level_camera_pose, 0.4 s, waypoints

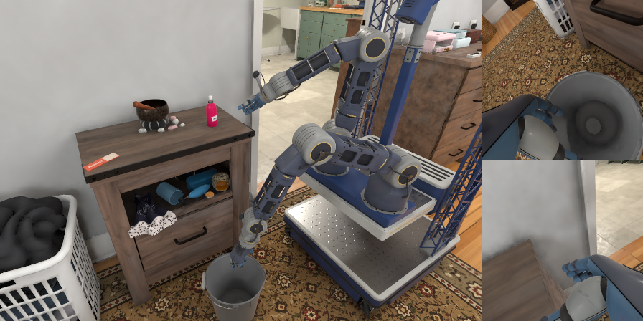R 3 439 1116, -85 52 -5, 19 40 90, 81, tips 13 -10 103, 18 89 104, 3 90 105, -11 90 102. L 1 878 695, 23 92 32, 76 -38 53, 52, tips 12 5 105, 13 -83 105, 5 -37 62, -8 -34 55. Camera 1205, 0 53 85, 100 0 0
R501610529415552495519540590081t500500500i500500500m500500500r500500500 L500720424523592532576462553052t500500500i500500500m500500500r500500500

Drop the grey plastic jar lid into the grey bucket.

L502717424524592532576462553052t500501500m500500499
